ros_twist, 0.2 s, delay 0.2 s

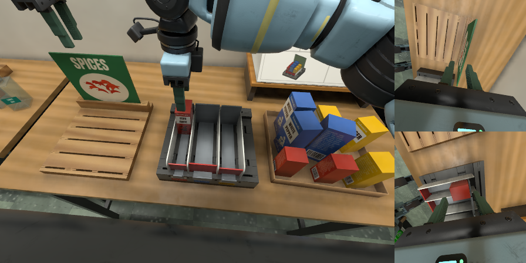R 494 65 1002, -1 0 -100, 100 -1 -1, 60. L 574 333 1090, 0 0 -100, 100 0 0, 28. Base. Camera 193 6 1282, 58 5 -81, 8 -100 0

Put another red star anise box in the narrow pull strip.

right_twist: {linear: {x: -0.003, y: -0.011, z: 0.008}, angular: {x: 0.00, y: 0.02, z: 0.02}}
right_gripper: {position: 0.060}
left_twist: {linear: {x: 0.000, y: 0.000, z: 0.000}, angular: {x: 0.00, y: 0.00, z: 0.00}}
left_gripper: {position: 0.028}
cmd_vel: {linear: {x: 0.000, y: 0.000}, angular: {z: 0.00}}
